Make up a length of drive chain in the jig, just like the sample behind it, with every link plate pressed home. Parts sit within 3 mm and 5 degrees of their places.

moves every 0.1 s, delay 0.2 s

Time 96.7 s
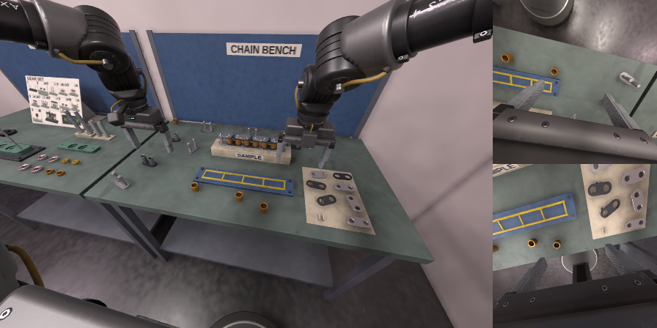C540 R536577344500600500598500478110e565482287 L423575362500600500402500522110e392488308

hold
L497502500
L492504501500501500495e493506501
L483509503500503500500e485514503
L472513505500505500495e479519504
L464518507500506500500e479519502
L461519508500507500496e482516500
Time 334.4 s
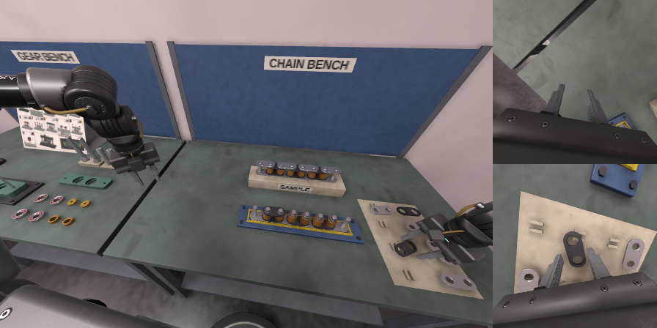C540 R626631306489598517470480593046e654546239 L418598347500600500586500551039e370514311

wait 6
R499501500500500500503
R498503501501500500497
R498505501502500500500
R498507501502500500500
R498508501
R499507501
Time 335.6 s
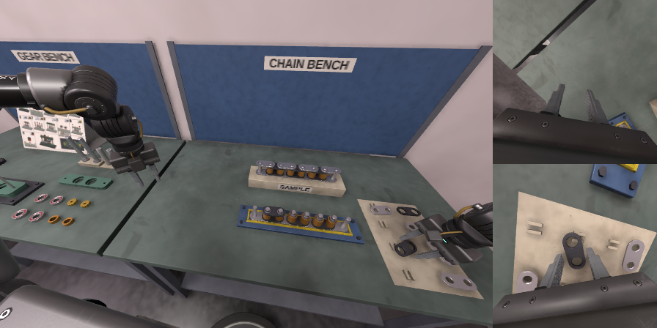C540 R626633306489598519470479593043e654547239 L418598347500600500586500550039e370514311

R500505501
R500503501
hold
hold
R500500500501500500460
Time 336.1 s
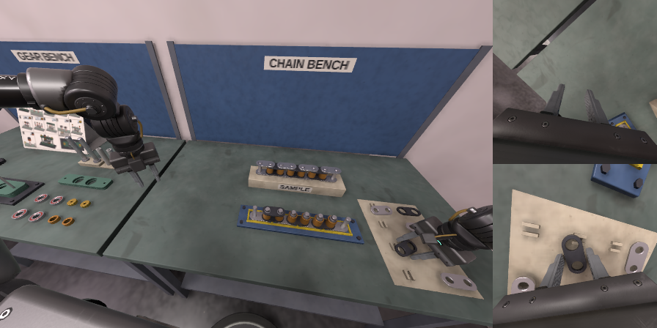C540 R625635307489597519470478593043e654548240 L418598347500600500586500551039e370514311

R500500500500500500460
R500500500500500500460
R500500500500500500464
hold
hold
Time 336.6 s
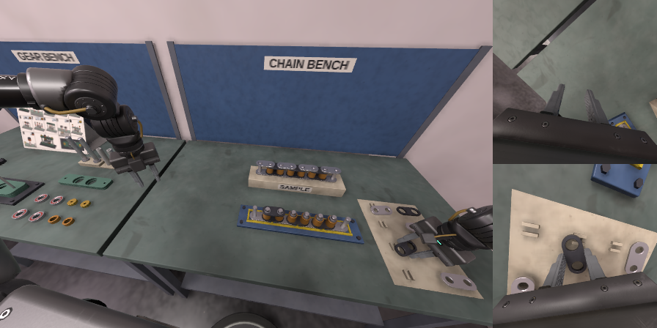C540 R625635307489597520470478593036e654548239 L418598347500600500586500551039e370514311

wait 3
R500498500
R500495500
R499489500500501500500
R498484500499502500500
R495481501498505499500
R491480503496509499500
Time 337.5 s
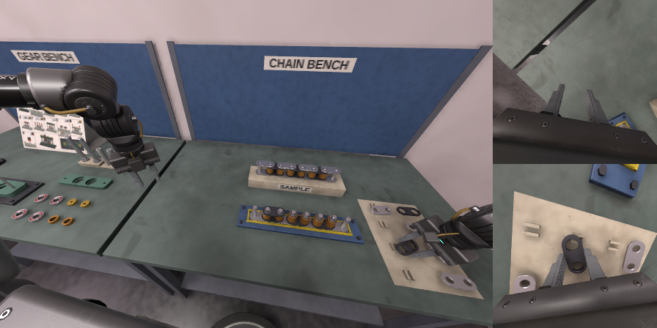C540 R625632307489597519471478593036e654547239 L418598347500600500586500551039e370514311

R488481504494512498500
R486482504493514498500e492483526
R485483504493515498500e489478528
R485482505493516498500e487475528
R486482504493516498500e486474527
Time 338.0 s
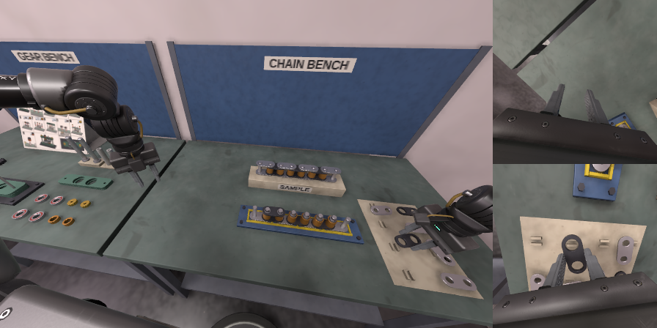C540 R619623308495599512491488599036e651540249 L418598347500600500586500550039e370514311

R485481504493515498500e484473526
R482483505494513498500e483476526
R477486507495511498500e481477528
R468490510496507499500e478478530
R461494512e476483532
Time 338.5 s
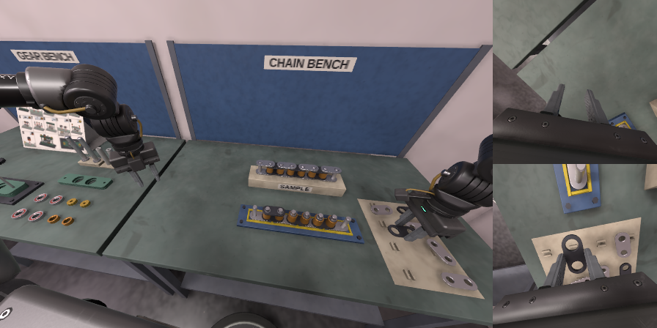C540 R609613312500600501517499599036e643527262 L418598347500600500586500550039e370514311

R457495514499501500500e476489532
R456495514e475491531
R455496513e473493531
R454497512e472494530
R453498513e469495531
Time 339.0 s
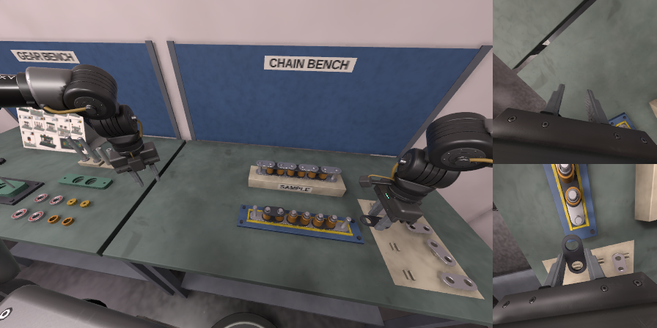C541 R587611319501600499519501598036e630520279 L418597347500600500586500550039e370514311

R453499514e467496530
R453498514
R455498513
R455499513
R456500512
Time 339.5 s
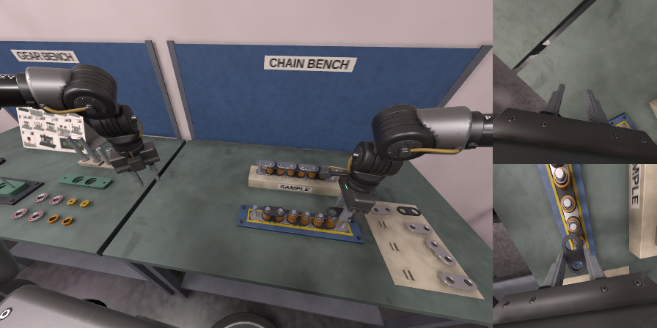C541 R566610325501600499519501598036e613518294 L418598347500600500586500551039e370514311

R457503510
R459506508e466502518
R469509505
R481511503
R492512501
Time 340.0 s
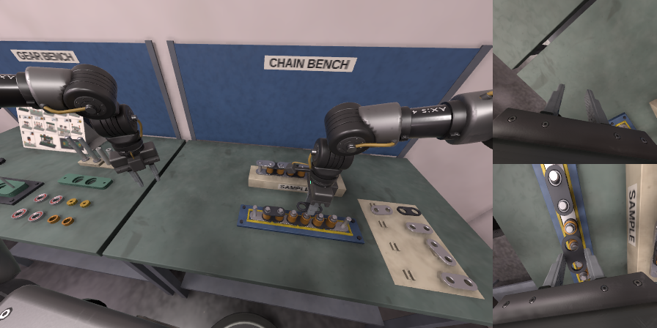C541 R545612330501600499519501598036e596520305 L418597347500600500586500551039e371514311

R498512500
R501509499
R501506499
hold
R500501499
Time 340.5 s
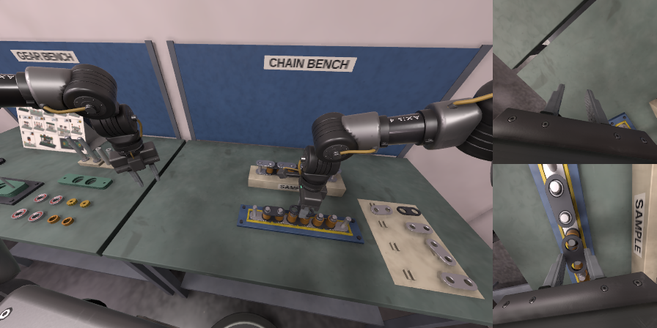C541 R543618331500600499519501598036e594524307 L418597347500600500586500551039e370514311

hold
hold
hold
R500499500
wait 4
R500500501
R500501501501500500500
R500503501
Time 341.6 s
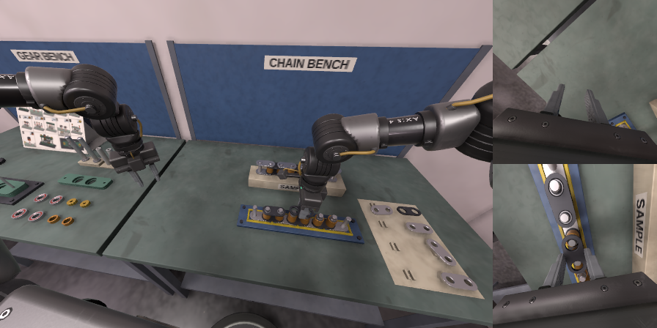C540 R543618331501600499519501598036e594524307 L418597347500600500586500551039e370514311

R501504500
R501505500
R501505500
R500504500
hold
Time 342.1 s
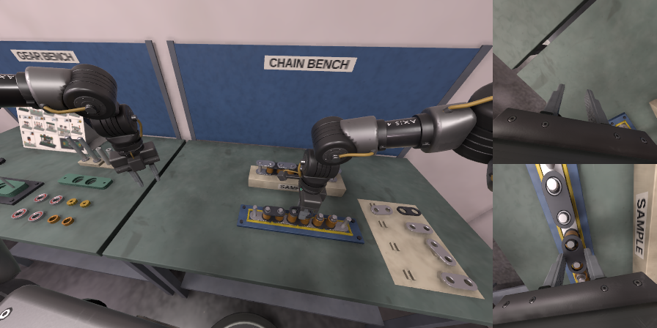C540 R544620331501600500519500598036e594525307 L418597347500600500586500550039e370514311

hold
R500500500
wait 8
R500500499
hold
R499501499
R499502499
R500502499
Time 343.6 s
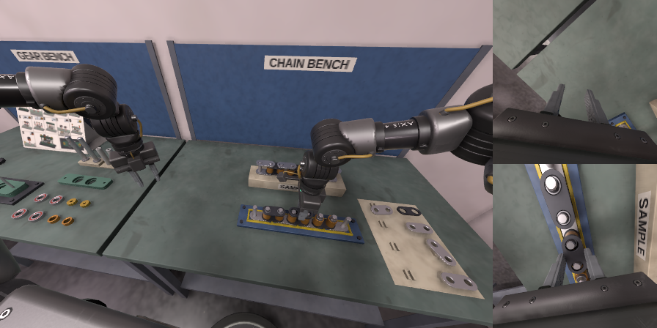C540 R543621331501600500519500598036e594526308 L418597347500600500586500550039e370514311

R500502499
R500502500
hold
hold
R500500500
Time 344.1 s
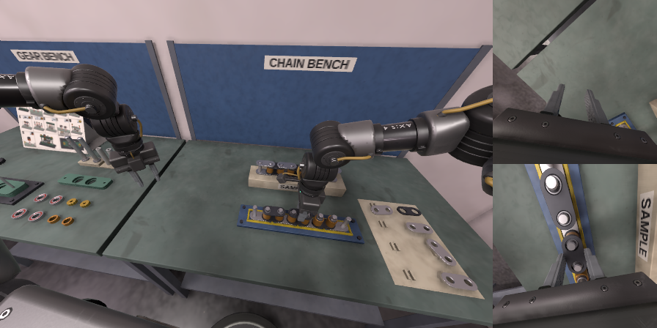C540 R543622331501600500519500598036e593527308 L418597347500600500586500551039e370514311

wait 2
R500500500
hold
R500502500
R501503500
R501504500
R501504500
R501505500
R501507500
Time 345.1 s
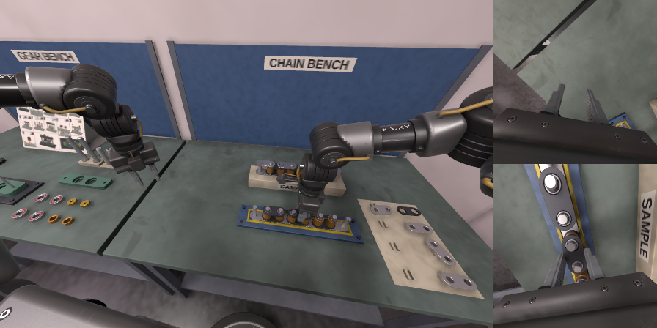C540 R543623331501600501519499598036e594528308 L418597347500600500586500550039e370514311

hold
R500508500
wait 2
R500507500
R501506500
R500504500
R500502500
R500500500
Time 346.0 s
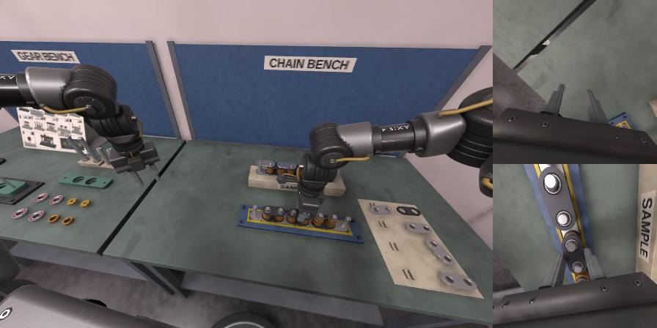C540 R543623331501600501519499598036e594528309 L418597347500600500586500551039e370514311

R500498500
R500497500
R500496500
hold
hold
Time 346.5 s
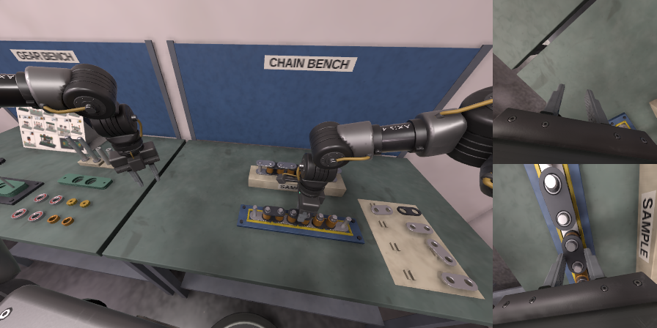C541 R543622331501600500518500598036e594527308 L418597347500600500586500551039e370514311

hold
R500499499
R500500499
R500501499
R500502499
R500502499
hold
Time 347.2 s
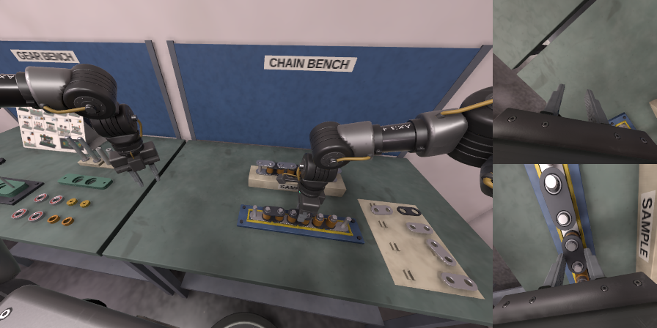C541 R543623330501600500519500598036e594528308 L418597347500600500586500550039e370514311

hold
hold
R500502500499500500514
R500502500499500500510
hold
hold
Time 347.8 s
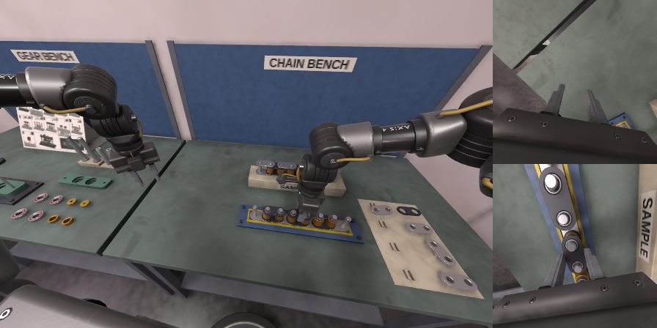C540 R543623331501600500519500598048e593528309 L418597347500600500586500550039e370514311

hold
hold
R501496499
R501492499
R503485500e502486495
R506480500
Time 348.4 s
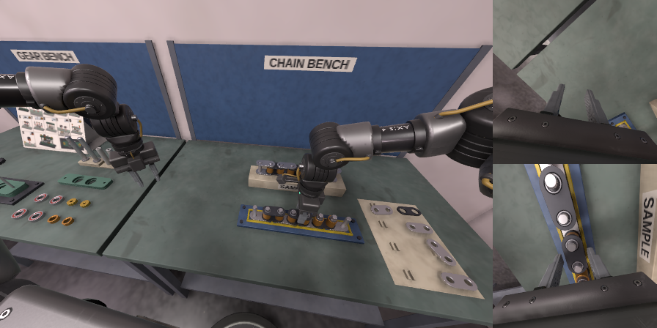C541 R543622330501600500519500598046e594527308 L418597347500600500586500551039e370514311

R516478499
R527481499
R538484498
R544486498
R546489498
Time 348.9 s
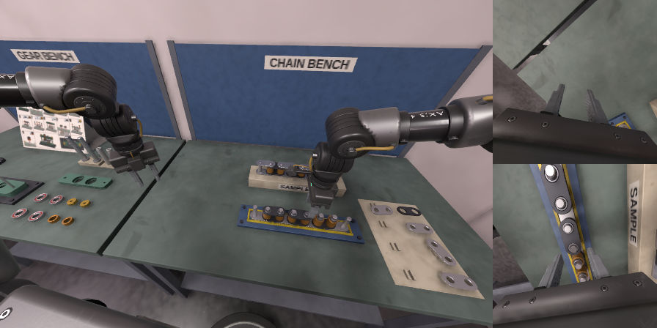C540 R553612330501600500519500598046e602520302 L418597347500600500586500550039e370514311

R546491499e531493477
R546496501e529496478
R546500503500499500500e526500480
R546503505
R545504507500498500500
